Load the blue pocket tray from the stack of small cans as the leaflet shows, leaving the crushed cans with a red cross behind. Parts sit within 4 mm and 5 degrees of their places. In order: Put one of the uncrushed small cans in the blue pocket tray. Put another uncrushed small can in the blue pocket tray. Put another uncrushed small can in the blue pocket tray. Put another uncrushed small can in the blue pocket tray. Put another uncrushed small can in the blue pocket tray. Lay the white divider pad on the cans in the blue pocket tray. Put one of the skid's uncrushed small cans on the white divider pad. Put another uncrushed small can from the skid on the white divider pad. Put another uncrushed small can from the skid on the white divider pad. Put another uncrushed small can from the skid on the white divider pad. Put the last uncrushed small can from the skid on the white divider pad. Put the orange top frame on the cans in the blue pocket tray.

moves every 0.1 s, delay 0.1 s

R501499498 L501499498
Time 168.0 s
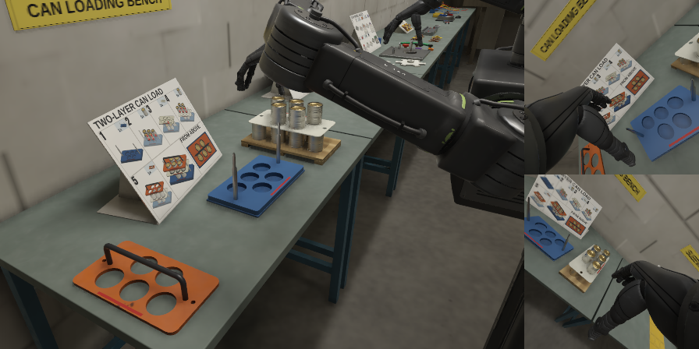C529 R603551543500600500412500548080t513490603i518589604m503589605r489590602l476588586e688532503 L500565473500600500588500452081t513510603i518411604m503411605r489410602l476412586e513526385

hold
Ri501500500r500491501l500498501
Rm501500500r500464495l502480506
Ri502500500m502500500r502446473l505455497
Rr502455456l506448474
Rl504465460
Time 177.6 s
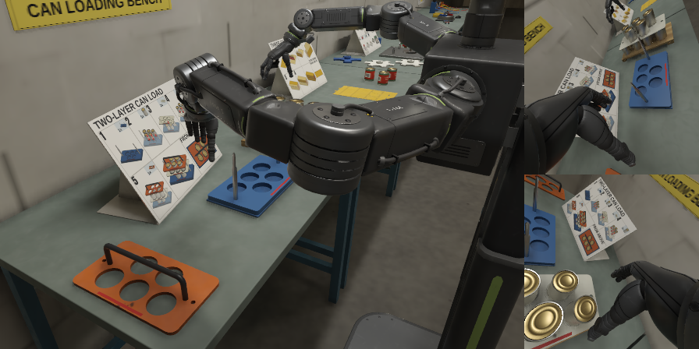C529 R512587584500600500404500473080t513489603i520589604m505589605r492534556l482533550e604539569 L471587436500600500521500402081t513510603i518411604m503410605r489410602l476412586e521550356

R501506500t500505501i500495501m500495500
R501514500t500507501i500492501
R501524501t500508501m500495500
R501530501t500506500i500495500m500495500
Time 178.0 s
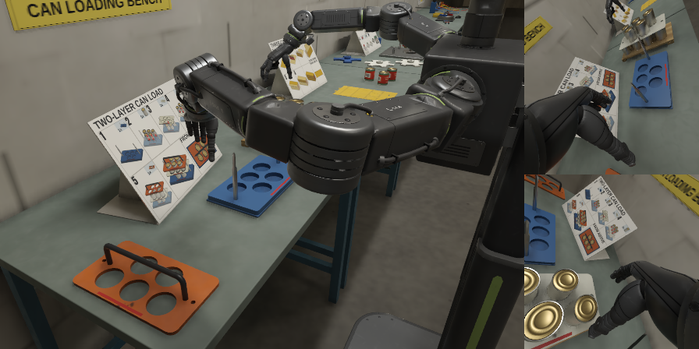C529 R512589585500600500404500473079t513493604i520584605m505586605r492534556l482533550e604540569 L471587436500600500521500402081t513510603i518411604m503410605r489410602l476412586e521550356

R502529501m500495500
R502524501i500499500m500499500
R503514500m500497500
R502506500m500498500
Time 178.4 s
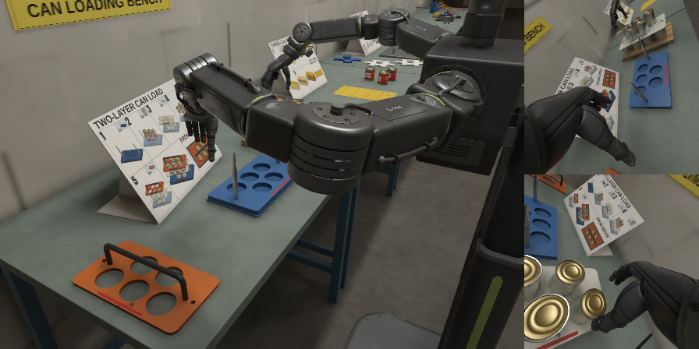C529 R512598585500600500404500473068t513499604i520579605m505581605r492534556l482533550e604545569 L471587436500600500521500402081t513510603i518411604m503410605r489410602l476412586e521550356

hold
Ri500499500
hold
hold
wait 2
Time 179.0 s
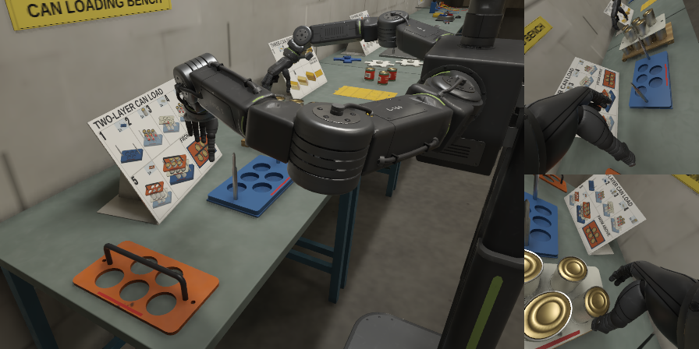C529 R512600585500600500404500473067t513499604i520579605m505579605r492534556l482533550e604546570 L471587436500600500521500402081t513510603i518411604m503410605r489410602l476412586e521550356

R501499499
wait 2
R503504498
R504509497500500499500
R505515497e499504500
R504518498e497506500
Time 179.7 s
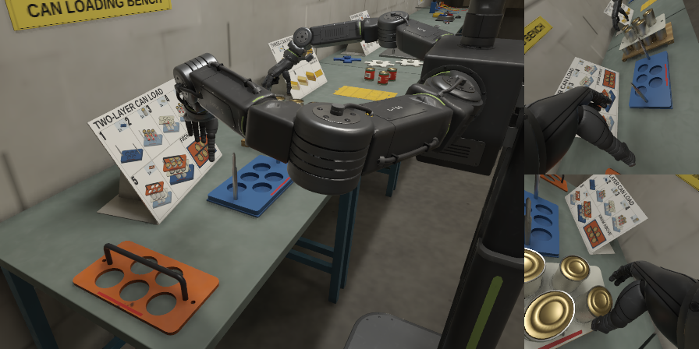C529 R513602585500600500404500473067t513499604i520579605m505579605r492534556l482533550e604546570 L471587436500600500521500402081t513510603i518411604m503410605r489410602l476412586e521550356

R502517499e497506499
R501515499t500504500i500497500m500497500
R501509499t500510500i500492500m500492500
Rt500514500i500488500m500488500
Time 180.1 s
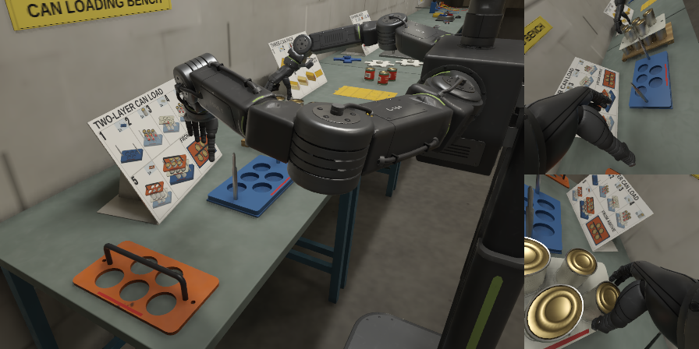C529 R513608584501600500404501473064t513501604i520577605m505578605r492534556l482533550e604548570 L471587436500600500521500402081t513510603i518411604m503410605r489410602l476412586e521550356

Rt500513500i500488500m500488500
Rt499500500i500488500m500488500
Rt501512499i500496500m500496499r500500499l500500499
Rt502526496i499492499m500492498r500500497l501500498
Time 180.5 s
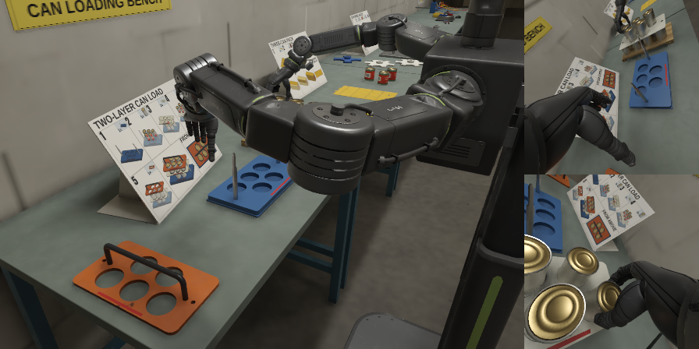C529 R513608584501600500404501473049t512505604i520567606m505568606r492534556l482533550e604548570 L471587436500600500521500402081t513510603i518411604m503410605r489410602l476412586e521550356

Rt503539491i498488498m500489496
R501498500t503535492i498486498m500486496l501500498
R499491498t503535491i498482497m500482495r500500498l501500498
R495484496500501500500r500500498
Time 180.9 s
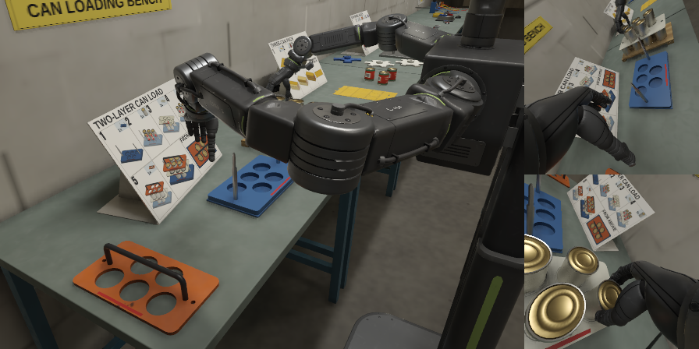C529 R513608584501600500404501473047t513510605i520570606m505570605r492533553l483533548e604548570 L471587436500600500521500402081t513510603i518411604m503410605r489410602l476412586e521550356

R486478490500506500500r500500498l500500498
R476477483500513500500
R466481474500520500500r500500498l500500498
R461488467500525500500
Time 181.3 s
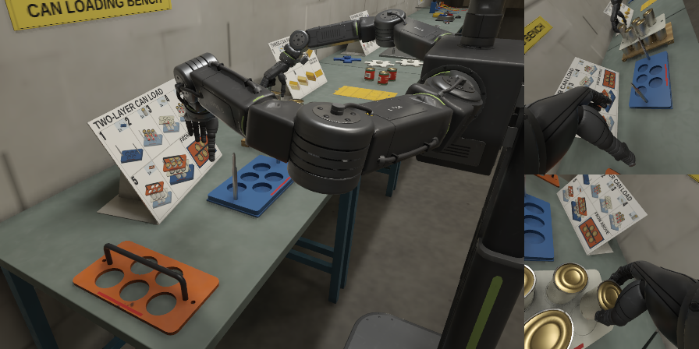C529 R508602581501600500402501482047t513510605i520569605m505570605r492533551l482533546e601545568 L471587436500600500521500402081t513510603i518411604m503410605r489410602l476412586e521550356

R464497457501529500500e469480479
R471503449501531501500r500501498l500501499e472482479
R483508443501530501500e477485481
R493512440500529502500e479490483
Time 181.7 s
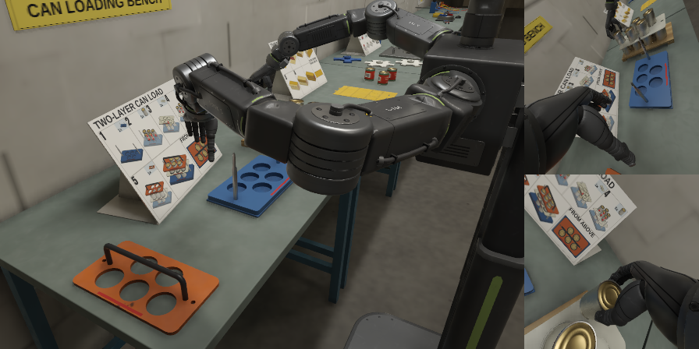C529 R496602566502600500401502516047t513510605i520569605m505570605r492534549l482533544e592537562 L471587436500600500521500402081t513510603i518411604m503410605r489410602l476412586e521550356

R501516439500528501500e480498485
R504517438500528501500e476502482
R505519439500528501500t502534490r499501499l500501499
R504521439500528501500
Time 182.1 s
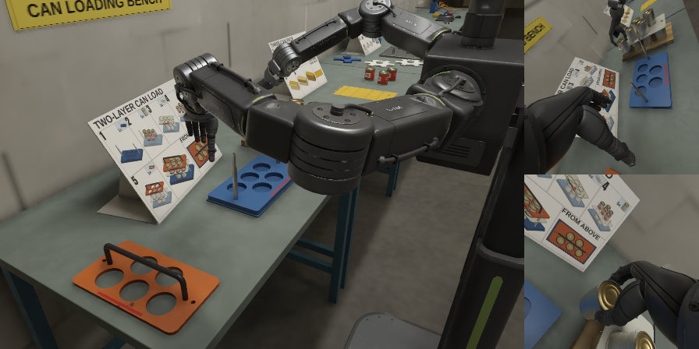C529 R495607545501600500412501547047t513510605i520569605m505570605r492534548l482534544e585535556 L471587436500600500521500402081t513510603i518411604m503410605r489410602l476412586e521550356

R505522440500526501500
R506523443500524500500e465520469
R507525452500518500500
R506526463500512500500r500501499
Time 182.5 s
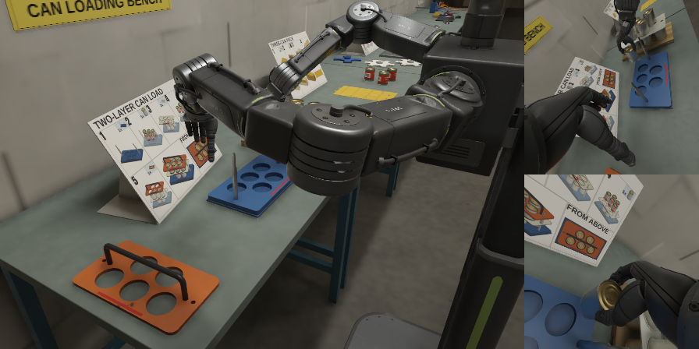C529 R497615525501600500430500571047t513510604i520569605m505570605r491535547l482535543e574538546 L471587436500600500521500402081t513510603i518411604m503410605r489410602l476412586e521550356

R505524476
R504520487
R503513495
hold
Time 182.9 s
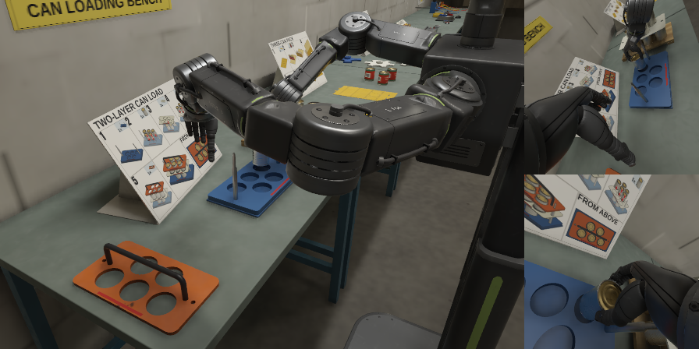C529 R498623517501600500436500576047t513510604i520569605m505570605r491536547l482535543e568544540 L471587436500600500521500402081t513510603i518411604m503410605r489410602l476412586e521549356

R502501500
R502499500
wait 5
R501499501
hold
R502499501
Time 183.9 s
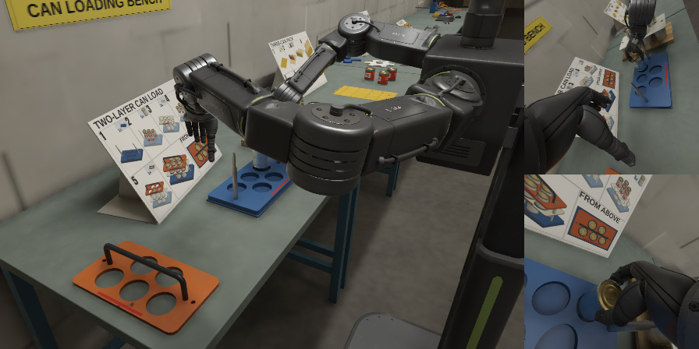C529 R498625517501600500435500576047t513510604i520569605m505570605r491536547l482535543e567545540 L471587436500600500521500402081t513510603i518411604m503410605r489410602l476412586e521549356

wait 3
R502502500
R502506499
R502510499
R502511500
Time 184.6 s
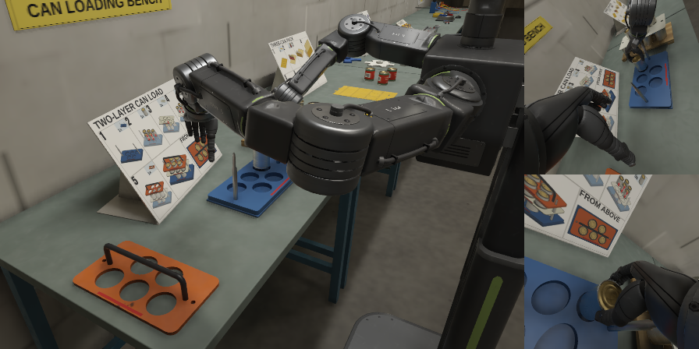C529 R498626517501600500435501576047t513510604i520569605m505570605r491536547l482535543e567546540 L471587436500600500521500402081t513510603i518411604m503410605r489410602l476412586e521549356

R502511500
R502510500
hold
hold
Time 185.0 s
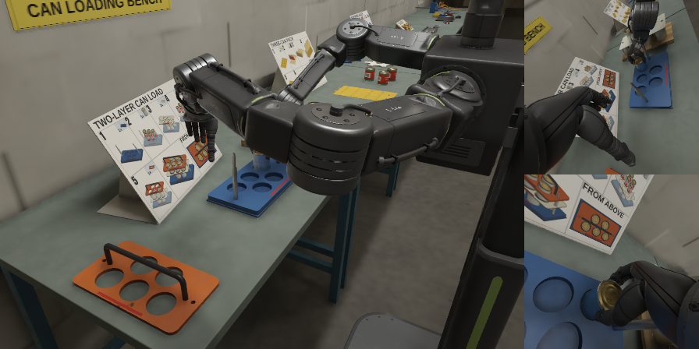C529 R498630516501600500435501576047t513510604i520569605m505570605r491536547l482535543e566549540 L471587436500600500521500402081t513510603i518411604m503410605r489410602l476412586e521549356

R501500500
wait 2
Rt502526494i498486498m501487497
Rt501509499i499495499m500495499
Rt500499500i500501500m500501500
Rt500499500i500502500
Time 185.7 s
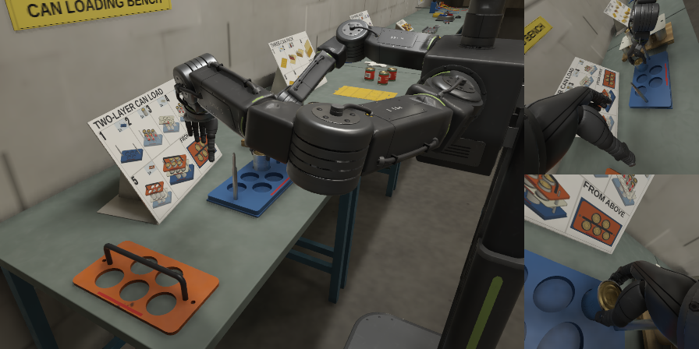C529 R498630516501600500435500576048t513509604i520570605m505570605r491536547l482535543e566549540 L471587436500600500521500402081t513510603i518411604m503410605r489410602l476412586e521549356

R502500500t500499500i500502500m500502500
Rt500499500i500502500m500502500
Rt500494500i500505500m500506500r500499501l500500501
Rt500493500i500507500m500508500r500498503l501498502
Rt500495500i499505500m500505500r500499505l500499504
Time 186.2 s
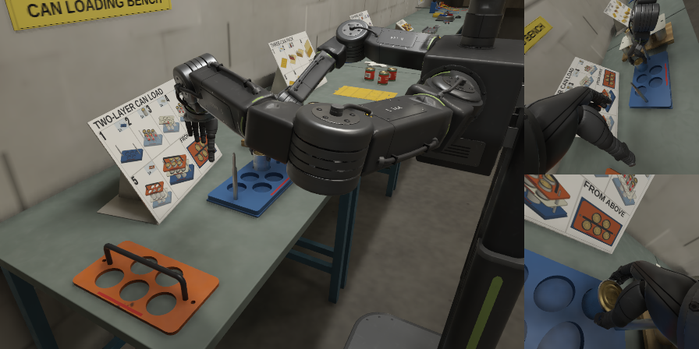C529 R498631516501600500435500576055t513506604i521573605m505574605r491535547l482535543e566550540 L471587436500600500521500402081t513510603i518411604m503410605r489410602l476412586e521549356

Ri499501500m500501500l500499503
R501498501t500501500m500497500r500500502
R501492502r500501503l500500501
R502484503i500499500l500500501e502489501
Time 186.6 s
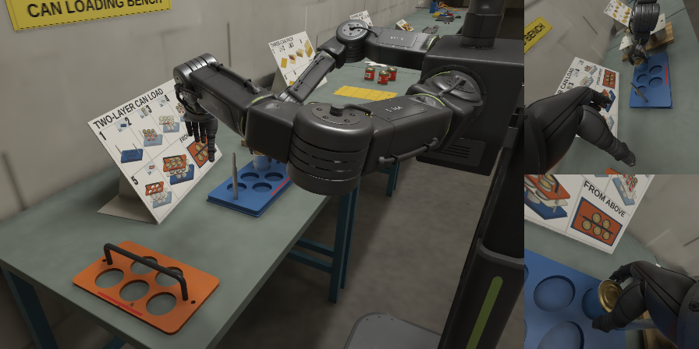C529 R498630516501600500435501576064t512501604i520577605m505578605r491534552l482533547e566549540 L471587436500600500521500402081t513510603i518411604m503410605r489410602l476412586e521549356

R503473505e505482504
R503465510500501500500r500500501l501500501e509477507
R503458519500503500500l501500501e513475511
R504456529500505500500m501501500r500499501
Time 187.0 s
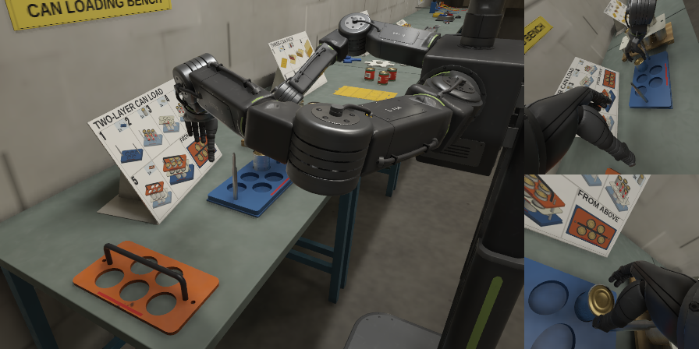C529 R499623518500600500436500577062t512502604i520577605m505576605r491535554l482533548e568544541 L471587436500600500521500402081t513510603i518411604m503410605r489410602l476412586e521549356

R504458540500507500500l500500501
R505463547500509500500t500499500i500501500l500500501
R507467551500512500500m500501500l500500501e519480513
R510469551500515500500t500498500i500502500m500502500r500500501e517477508
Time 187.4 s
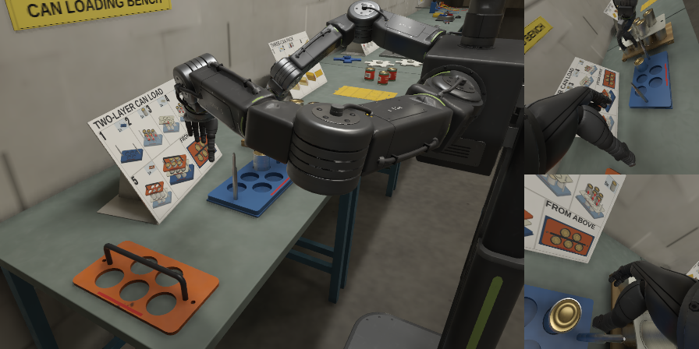C529 R499609530500600500441500581062t512502604i520577605m506577605r492534555l482533549e575537547 L471587436500600500521500402081t513510603i518411604m503410605r489410602l476412586e521549356

R515472547500518500500l500500501e516479507
R520476544501519500500t500498500e516482507
R525481545501517500500i500501500e519486510
R528485546501515500500e523490514
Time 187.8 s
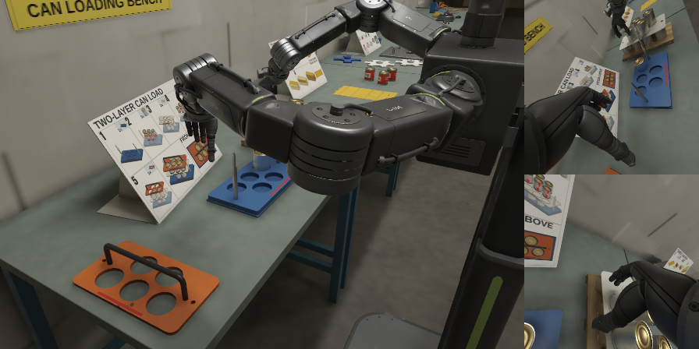C529 R503599546500600500458500591065t512500604i520578605m506579605r492534556l482533550e581529551 L471587436500600500521500402081t513510603i518411604m503410605r489410602l476412586e521549356

R527493543500511500500e522497516
R523502538500508500500e518502515
R516511527
R510515517
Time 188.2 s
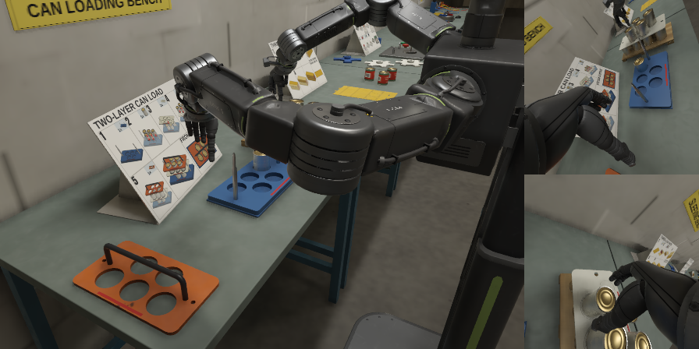C529 R512596561500600500472500596067t512499604i520579605m506579605r492534556l482533550e589527556 L471587436500600500521500402081t513510603i518411604m503410605r489410602l476412586e521550356

R506512508
hold
hold
hold
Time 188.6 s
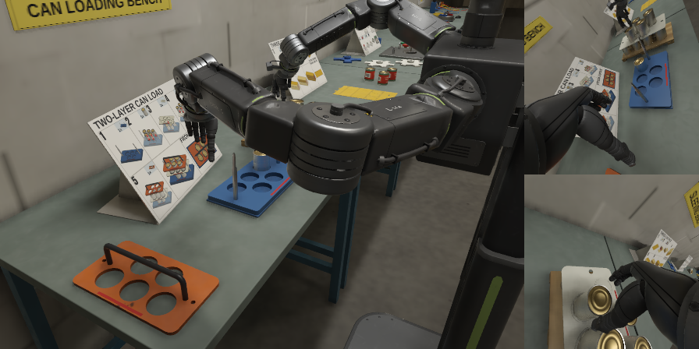C529 R514600566500600500473500596067t512499604i520579605m506579605r492534556l482533550e591529558 L471587436500600500521500402081t513510603i518411604m503410605r489410602l476412586e521549356

R501504500
R500509501
R499515501
R500518501
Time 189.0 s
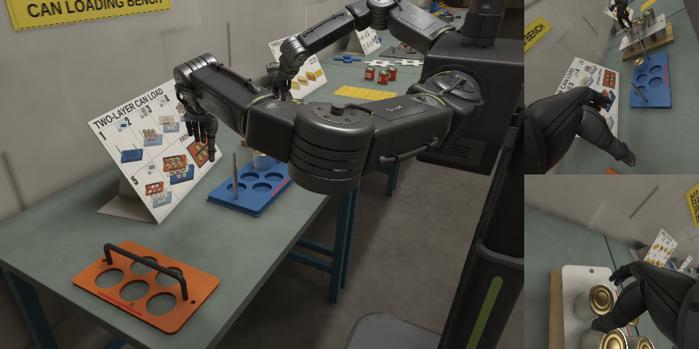C529 R514602566500600500473500596067t512499604i520579605m506579605r492534556l482533550e590530558 L471587436500600500521500402081t513510603i518411604m503410605r489410602l476412586e521549356

R501518501
R501514501t500504500i500497500m500497500
R502509500t500509500i500492500m500492500
Rt500513500i500488500m500488500
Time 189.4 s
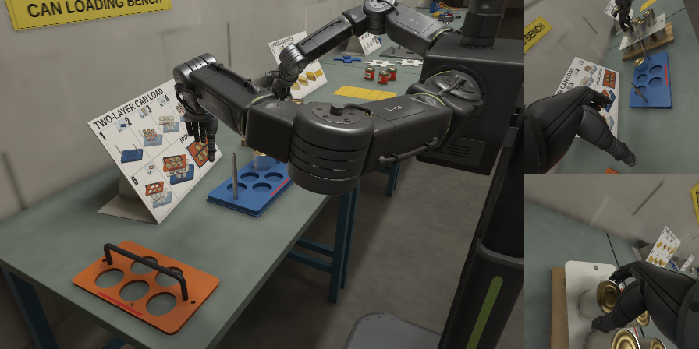C529 R513608566500600500473500596064t512501604i520578605m506578605r492534556l482533550e588533558 L471587436500600500521500402081t513510603i518411604m503410605r489410602l476412586e521549356

Rt500512500i500488500m500488500
Rt500512500i500488500m500488500
Rt501511499i500496500m500496499r500500499l501500499
Rt502525496i499491499m499491497r500500497l501500498
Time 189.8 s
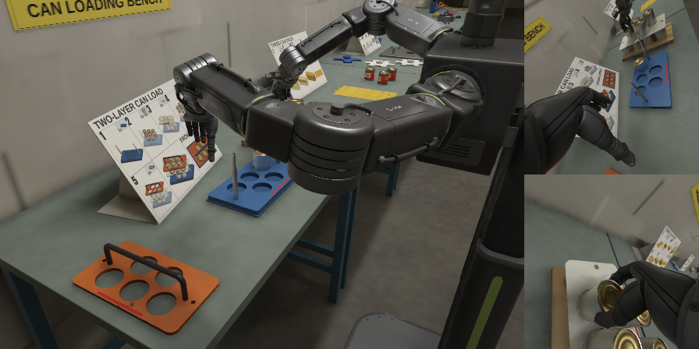C529 R513609566500600500473500596049t512507605i520569606m506569606r492534556l482533550e588533558 L471587436500600500521500402081t513510603i518411604m503410605r489410602l476412586e521549356

Rt503535491i498486497m499486495
R501498500i498484498l500500498
R499492498t503534491i498482497m500483496r500500498l500500498
R497484494501499500500i499481497r500500498e497491494
